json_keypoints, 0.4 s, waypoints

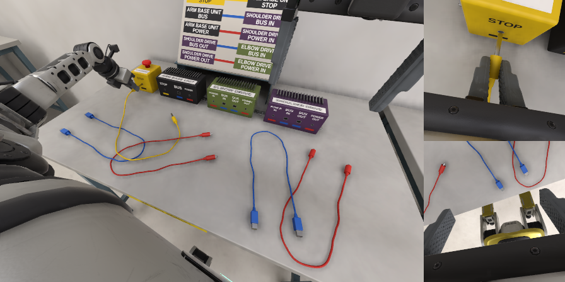R 341 11 318, 0 0 -100, 0 -100 0, 110. L 494 647 48, 54 7 -84, 13 -99 0, 13. Base. Head 30 49. Camera 108 39 426, 57 33 -75, 50 -87 0
{"right": {"points": [341.4, 10.5, 437.6, 341.5, 75.6, 317.6, 341.5, -54.4, 317.6]}, "left": {"points": [429.8, 638.2, 149.2, 496.5, 630.2, 48.4, 492.1, 663.0, 48.4]}, "base": [0.0, 0.0, 0.000], "head": [0.521, 0.851]}

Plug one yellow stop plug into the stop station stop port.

{"right": {"points": [341.5, 10.4, 437.6, 341.5, 75.5, 317.7, 341.5, -54.5, 317.6]}, "left": {"points": [449.3, 640.7, 149.1, 515.2, 639.5, 48.3, 512.6, 659.3, 48.3]}}
